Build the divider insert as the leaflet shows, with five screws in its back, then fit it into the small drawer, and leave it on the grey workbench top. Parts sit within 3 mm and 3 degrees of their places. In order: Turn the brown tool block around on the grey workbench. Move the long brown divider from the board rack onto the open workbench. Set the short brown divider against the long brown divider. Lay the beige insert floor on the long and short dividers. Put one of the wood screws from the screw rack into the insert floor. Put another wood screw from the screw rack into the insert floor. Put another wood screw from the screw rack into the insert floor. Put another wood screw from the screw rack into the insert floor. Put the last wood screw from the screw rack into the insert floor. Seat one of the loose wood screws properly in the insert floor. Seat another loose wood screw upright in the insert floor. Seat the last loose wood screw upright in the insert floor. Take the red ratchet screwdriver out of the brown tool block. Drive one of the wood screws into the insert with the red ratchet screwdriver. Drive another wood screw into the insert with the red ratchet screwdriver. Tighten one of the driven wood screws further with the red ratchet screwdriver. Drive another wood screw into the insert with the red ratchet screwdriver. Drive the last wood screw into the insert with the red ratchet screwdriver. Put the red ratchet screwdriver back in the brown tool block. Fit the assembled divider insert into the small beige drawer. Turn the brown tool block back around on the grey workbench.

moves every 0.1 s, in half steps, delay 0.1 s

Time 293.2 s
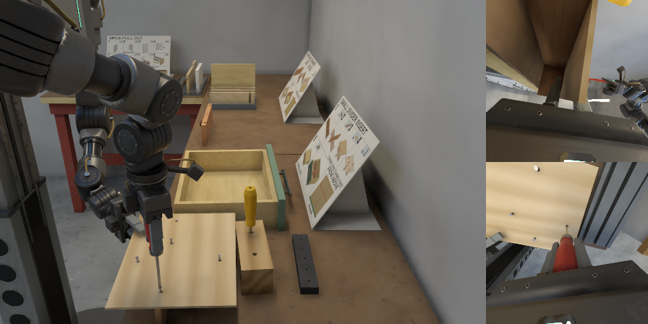C525 R457615408499600499556500417027e436515361 L439644455567500426500400500022e380605556

R502506500502366500500
R502506500502368500500e500496500
R502508502502368500500
R504508501502366500500
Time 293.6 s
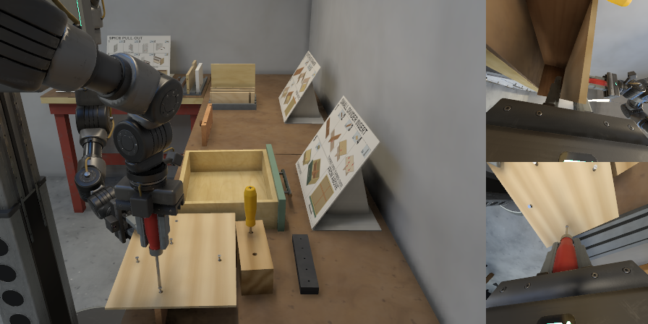C525 R457615408500600499600500493027e437513361 L439644455567500426500400500022e380604556

R504508501502366500500e502496500
R504508499502384500500
R502508500500468500500
R500508498500560498500
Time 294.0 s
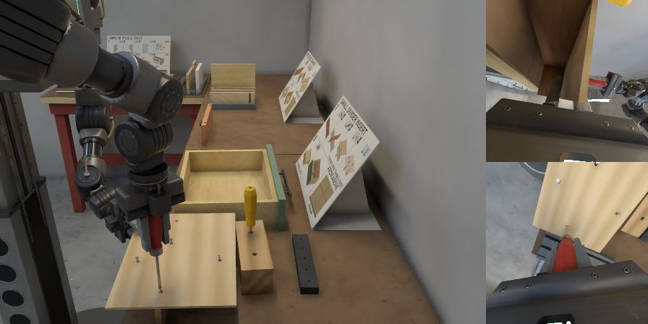C525 R457615408500600500574501567027e437511362 L439644455567500426500400500022e380604556

R500508498500614498500
R498508498502628498500e494508497
R498508498500630498500
R498508498500630498500
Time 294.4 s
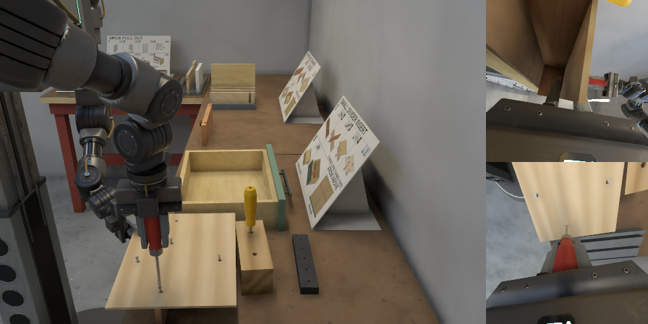C525 R457615408500600500600500499027e437513361 L439644455567500426500400500022e380604556

R500508500500632500500
R500508498500630500500e498510498
R500506500500630500500e500504498
R500506500500632500500
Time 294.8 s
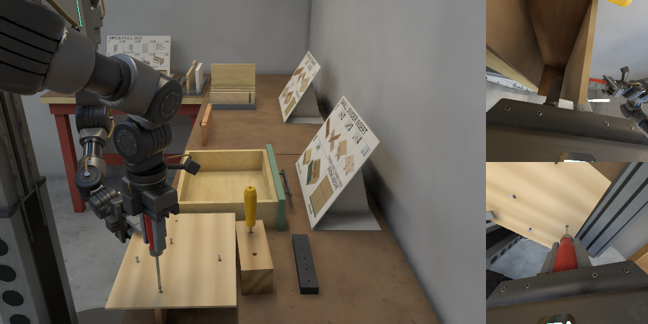C525 R457615408500600500562500422027e436514361 L439644455567500426500400500022e380604556

R500506502500632500500
R500508502500630498500
R500508502500630498500e500506500
R502508502500632500500
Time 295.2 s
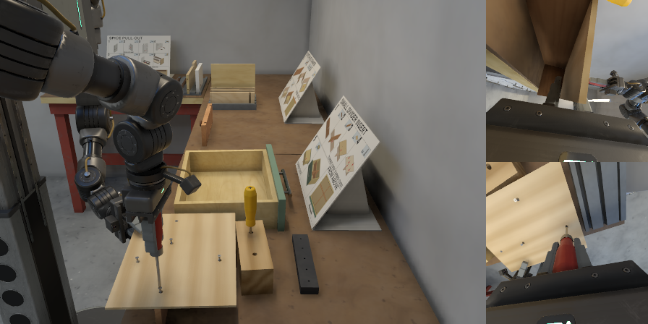C525 R457615408500600499477499403027e435515361 L439644455567500426500400500022e380604556

R502508502500630500500
R502510502500630500500 L502500500
R502510502502632498500e496510499
R502510500502632498500e496508499
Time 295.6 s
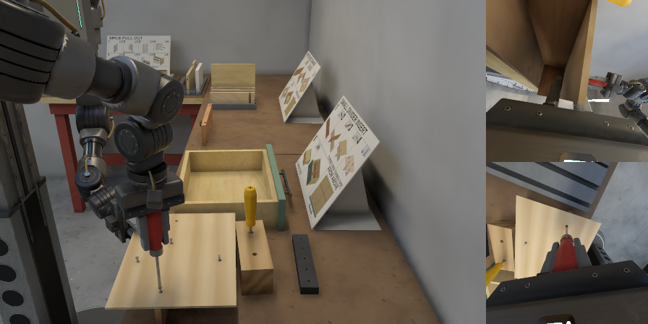C525 R457615409500600499406499466027e435517361 L439644456567500426500400500022e380604556

R502510500502632498500e496512501
R504510499502632500500e493512495
R504510499502632500500e496512499
R504510497502632500500e496508499
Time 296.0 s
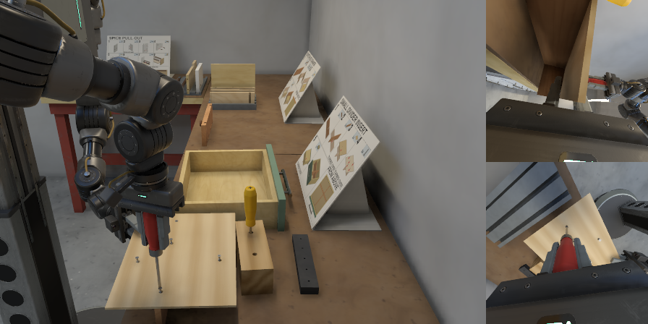C525 R457615409500600500410500544027e435517360 L439644456567500426500400500022e380604556

R502510498502630498500
R502512498502632498500
R502512498500630498500
R502512498502614500500
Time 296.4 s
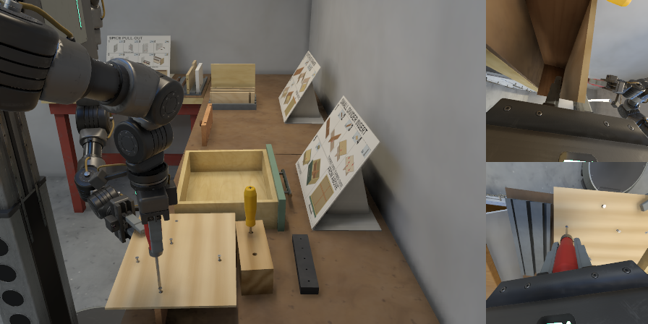C525 R457615408500600499477501597027e434519360 L439644456567500426500400500022e380604556

R502510498502534500500e496506499
R502508500502440500500e502494502
R500508502500382500500
R500506502500370500500
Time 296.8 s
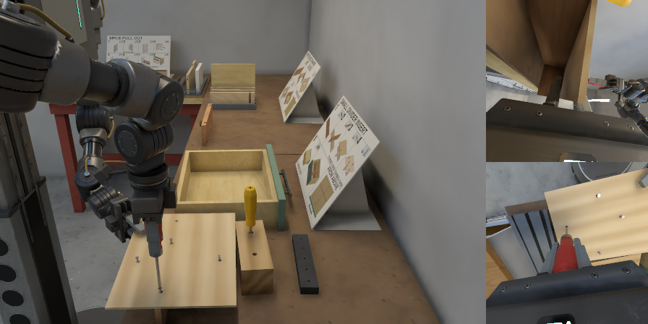C525 R457615408500600500484500599027e434519360 L439644455567500426500400500022e380604556

R500506502500366500500
R500506500502368500500
R500506500502366500500e503498504
R498506500500366500500
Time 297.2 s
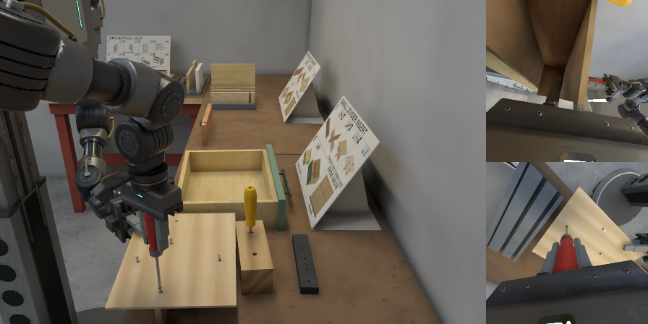C525 R457615408500600500408500539027e434518360 L439644455567500426500400500022e380604556

R498506502500366500500
R498504500500368500500e502494500
R498504500500368500500
R498506498502368500500
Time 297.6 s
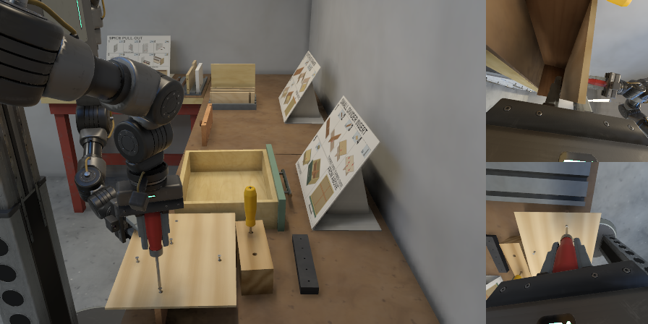C525 R457615409500600500407500463027e435517361 L439644456567500426500400500022e380604556

R500506498502366500500e503494504
R500506498500368500500
R500506500500366500500
R502506498500366500500
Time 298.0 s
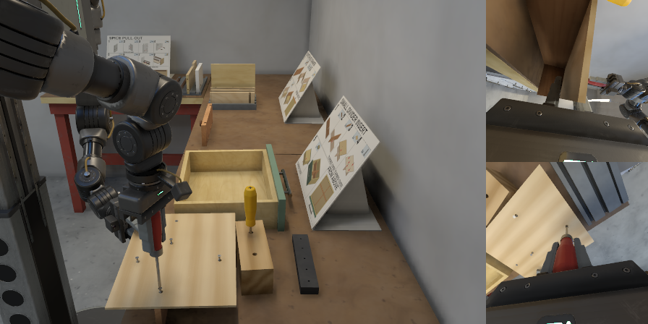C525 R456615408500600499471499404027e436515361 L439644455567500426500400500022e380604556

R502506498500368500500e500496498
R502506498502366500500
R502506498500366500500
R504506497500366500500e502496502
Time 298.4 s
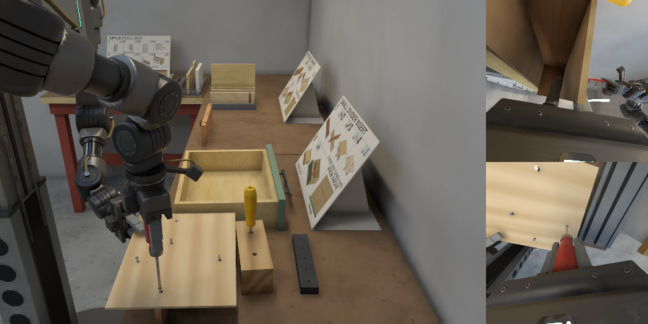C525 R457615408500600500557500418027e436514361 L439644456567500426500400500022e380604556

R504506499500366500500
R504506499500368500500
R504508499500368500500e505498503
R504508499502368500500e502494502
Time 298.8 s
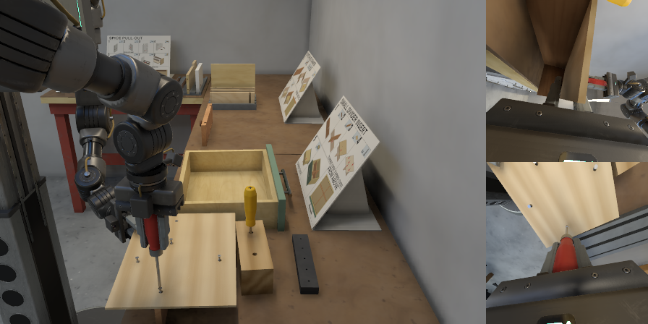C525 R457615408500600499600500493027e437513361 L439644455567500426500400500022e380604556

R504508501502366500500e504492501
R504508501500374500500
R502508502500418500500
R502508502502462500500
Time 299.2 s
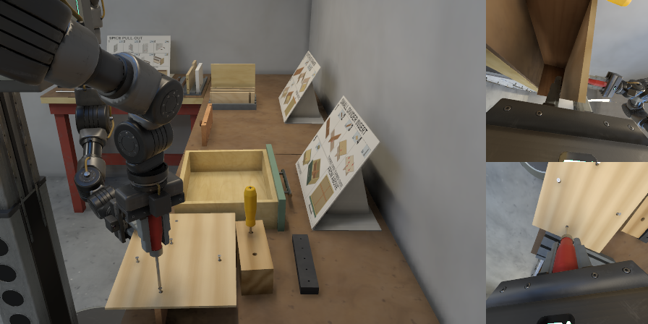C525 R457615408500600499571501570027e438512362 L439644455567500426500400500022e380604556

hold
hold
hold
R502508500502548500500
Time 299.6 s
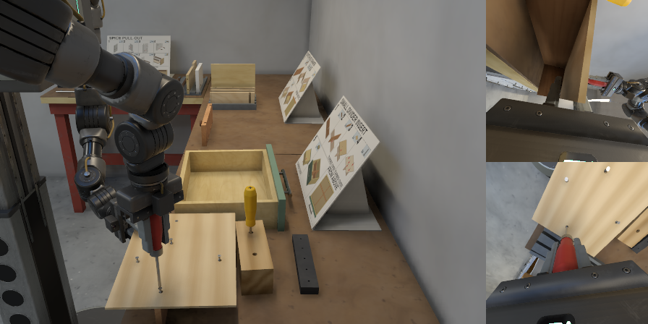C525 R457615408500600499566501576027e438511362 L439644455567500426500400500022e380604556

R502510500502598500500
R500510500502628498500e494512497
R500510500502632498500e493508495
R500510500502630498500
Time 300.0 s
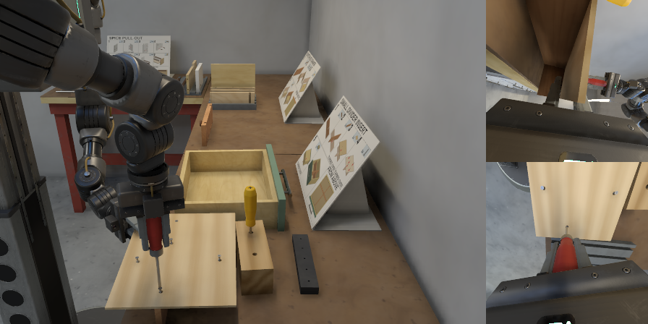C525 R457615408500600499598501522027e437512362 L439644456567500426500400500022e380604556

R502512500502632498500
R502512500502630498500
R502512500502632498500e493512495
R502512502502632498500e498510500
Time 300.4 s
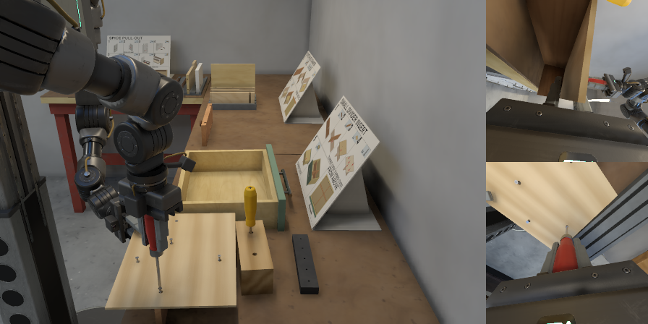C525 R457616408499600500578500437027e436514361 L439644456567500426500400500022e380604556

R502510502500632498500
R502510502500632498500
R502510502500630498500
R502510500502630498500e494512497
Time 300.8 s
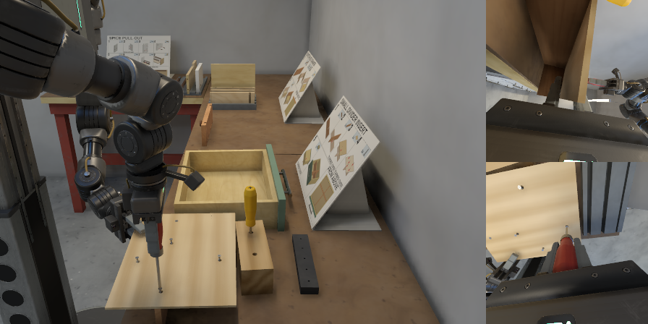C525 R457616408499600499499499400027e436515361 L439644456567500426500400500022e380605556

R502512500502630498500e498506500
R504512499500632498500e500508500
R504512499500632498500e501514504
R504512499500632500500
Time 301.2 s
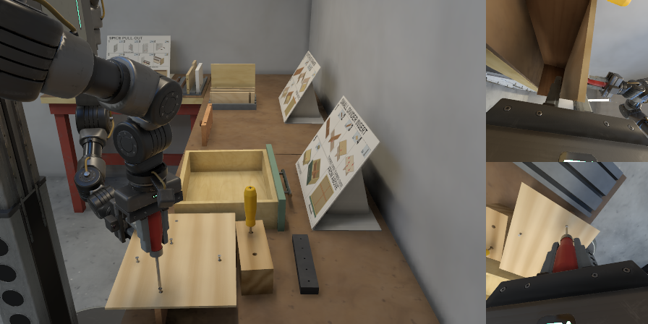C525 R457616409500600499422500438027e436516361 L438644456567500426500400500022e380604556

R504512499500630498500
R504512497500632498500
R504514497500634498500e495512497
R504514497502632498500e495506497
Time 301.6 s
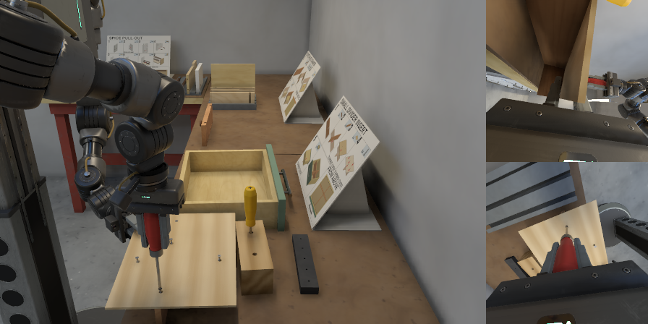C525 R457616409500600499402500522027e435518361 L439644456567500426500400500022e380604556

R504514497500632498500
R504514497500632500500
R504512497502632500500
R502512498502630498500
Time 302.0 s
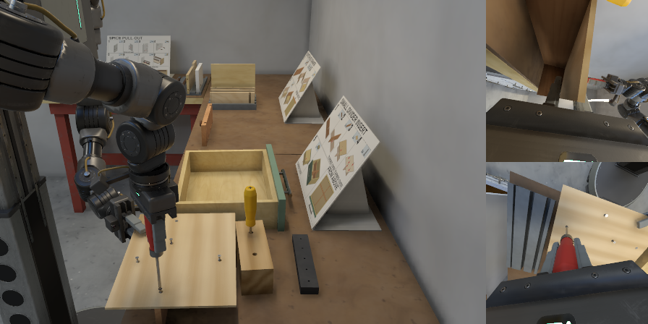C525 R457616409499600499456501590027e435519361 L439644456567500426500400500022e380604556

R502512498502616498500e494508497
R500510500502532498500
R500508500502440500500
R502508502500382500500
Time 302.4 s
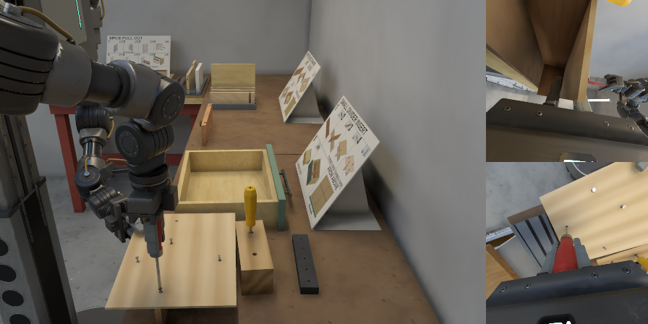C525 R457616408500600499504501600027e434519360 L438644456567500426500400500022e380604556

R502508500500368500500e505500505
R500510500500368500500e504496501
R500510500502368500500e502496502
R500510500500366500500e505498503
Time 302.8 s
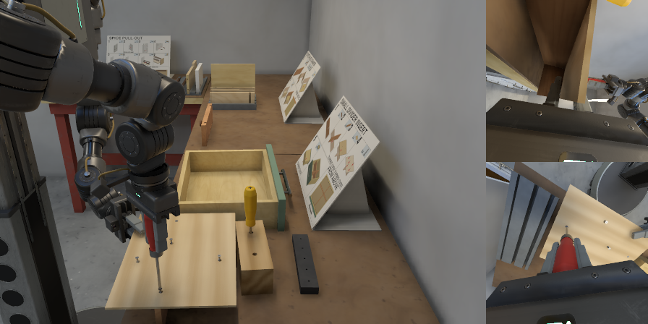C525 R457616409500600499426500567027e435519360 L439644456567500426500400500022e380604556

R500510500500366500500e505498503
R500510498500368500500
R500510498500368500500
R500508498502366500500
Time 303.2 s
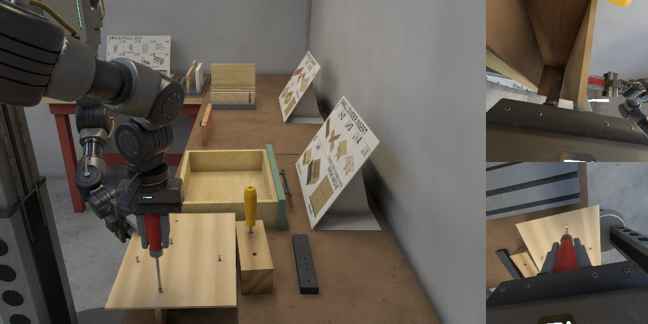C525 R457616409500600499404499473027e436517361 L439644456567500426500400500022e380604556

R499508496502366500500e500496502
R500508498502368500500
R502508498500366498500
R502508498500368498500
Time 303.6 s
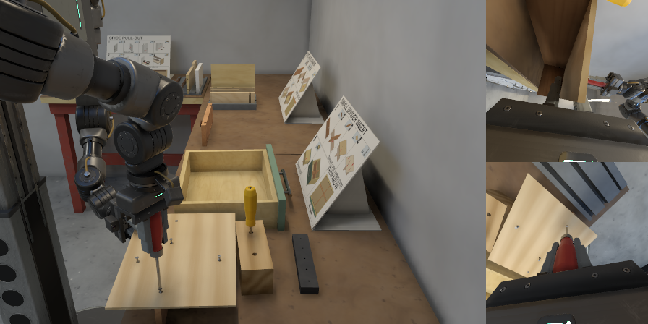C525 R457616408500600500451500413027e435516361 L439644455567500426500400500022e380604556

R504508497500368500500e504494501
R504508497502368500500
R504508497502368498500
R504508499502366498500
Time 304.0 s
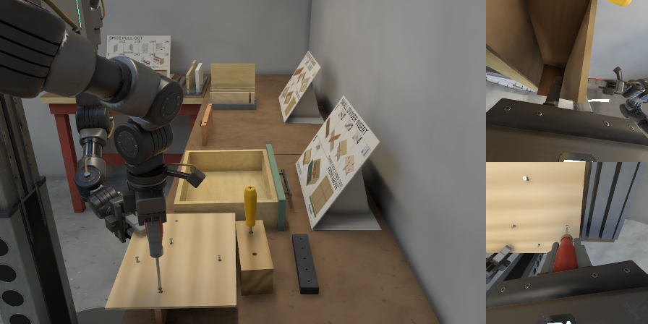C525 R457616408499600500537500407027e436515361 L439644456567500426500400500022e380604556

R504508499502366498500e503496504
R504508499502368500500
R504508499502368500500
R504508499502368500500
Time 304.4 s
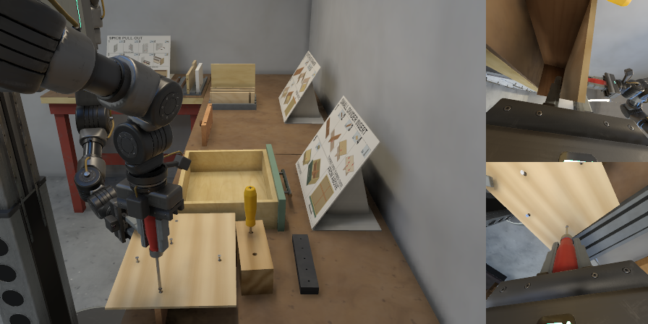C525 R457616408499600500596501471027e436514361 L439644456567500426500400500022e380604556

R504510499502368500500e505498505
R502512500502368500500e507496507
R502512500500382498500
R502512500500466498500
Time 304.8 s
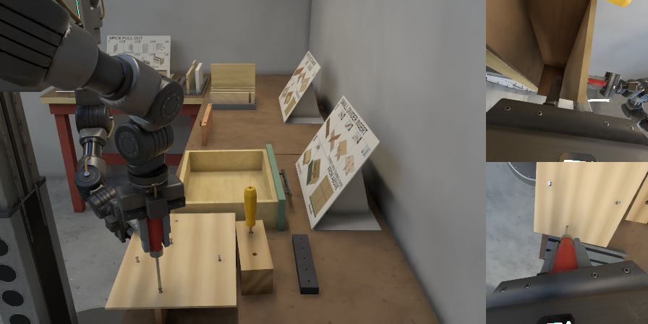C525 R457616408499600500583501556027e437512362 L438644456567500426500400500022e380604556

R502512500502558500500
R502514498502616500500
R500514500502630498500e495510497
R500512500502630498500
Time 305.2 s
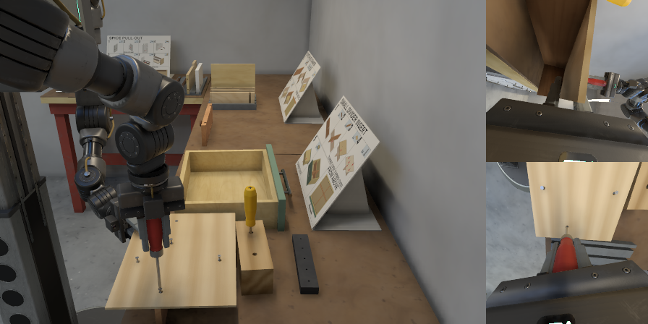C525 R457616408499600500598501521027e437513362 L439644456567500426500400500022e380604556

R500512502500630498500
R502514502502630500500
R500514502502630498500
R500514502502632498500e495510497
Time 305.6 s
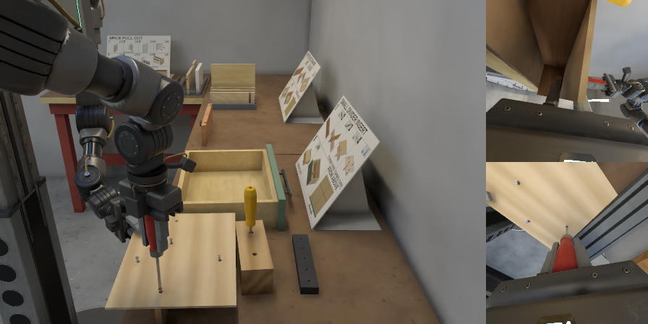C525 R457616408499600499578500437027e437514361 L439644456567500426500400500022e380604556

R502514502502632498500
R502514502502630498500
R503514504502630498500
R504514501502630498500
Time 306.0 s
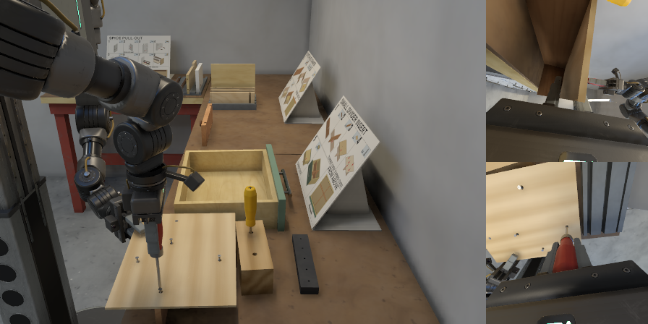C525 R457616408500600499500499400027e436516361 L438644456567500426500400500022e380604556

R504514501502632498500e498514500
R504514499502632498500e495510497
R504514499502632498500e498508500
R504514499502632498500
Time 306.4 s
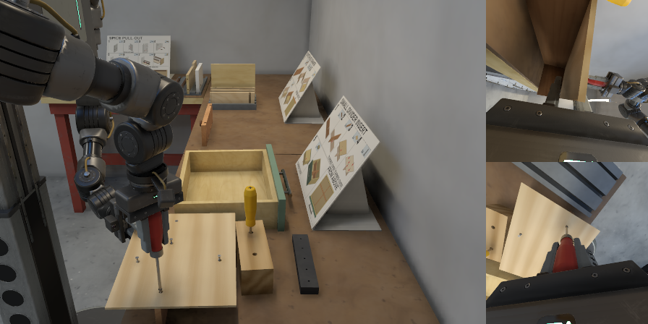C525 R457616409500600499416499446027e436517361 L438644456567500426500400500022e380604556

R504514499500632498500
R504514499500632498500
R504514497502632498500
R504514497502632498500e494512497
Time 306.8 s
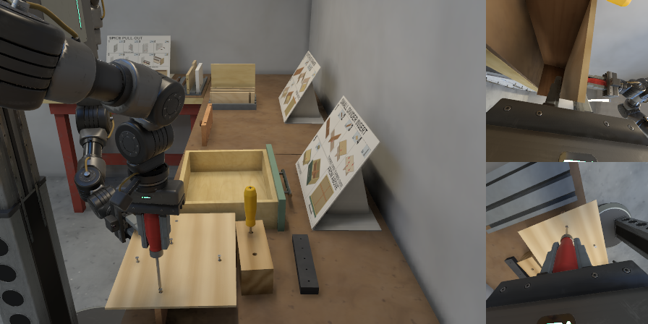C525 R457616409500600499405500533027e435519361 L439644456567500426500400500022e380604556

R504514497502632498500e496508499
R504514497502632500500e498506500
R501514496502630500500
R501514496502630500500
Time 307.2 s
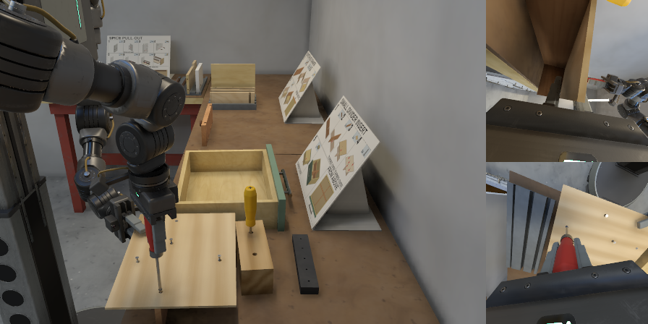C525 R457616409499600499456500590027e435519361 L439644456567500426500400500022e380604556

R500516498500624498500
R500516498500582498500
R500516498502538500500
hold
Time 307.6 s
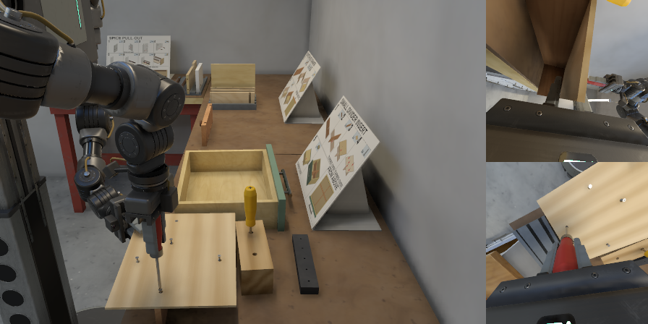C525 R457616408500600499523501597027e434521360 L438644456567500426500400500022e380604556

hold
R500516500500500500500
hold
hold
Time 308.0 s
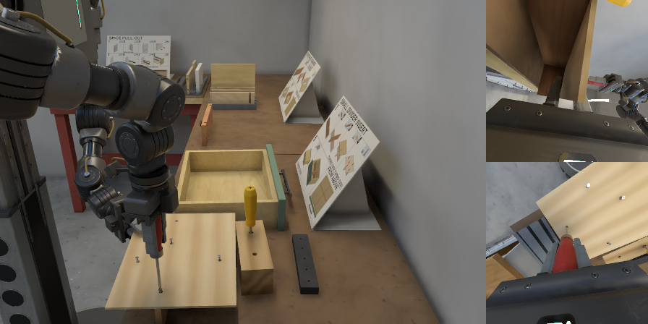C525 R457616408500600499525501597027e434521360 L438644456567500426500400500022e380604556

hold
R500514500502450500500
R500512500502400500500e503500504
R500512502502370502500e504496501
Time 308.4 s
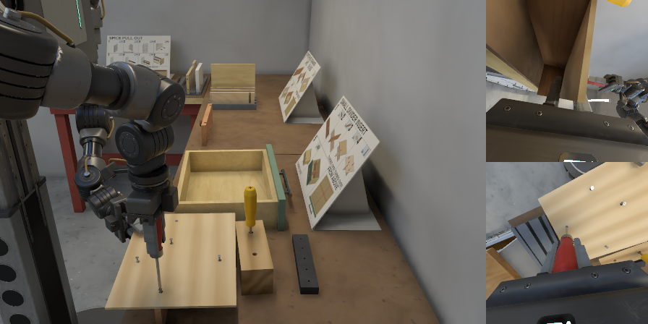C525 R457616408500600499505501600027e434521360 L439644456567500426500400500022e380604556

R500512502500368502500e506494501
R498512502500368502500e507500505
R498512500502366500500e500502502
R498512500502366500500
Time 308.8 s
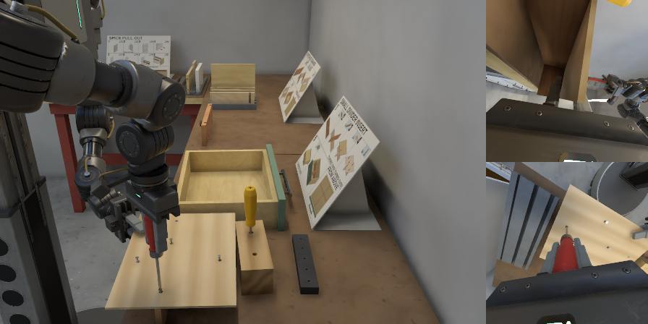C525 R457616409500600499426501567027e435519361 L439644456567500426500400500022e380604556

R500512498502368502500
R500512498500368502500e505500503
R500514498500366500500e502498502
R500512498500368500500e502498502
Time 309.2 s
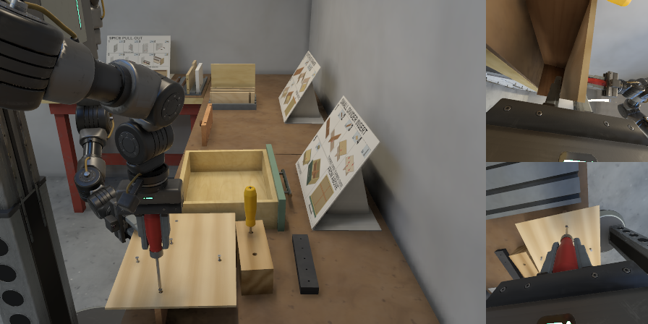C525 R457616409500600499401499484027e435518361 L439644456567500426500400500022e380604556

R500512498500368500500
R499512496502368500500
R501512496502366500500e498498498
R502512498502366500500e502494502
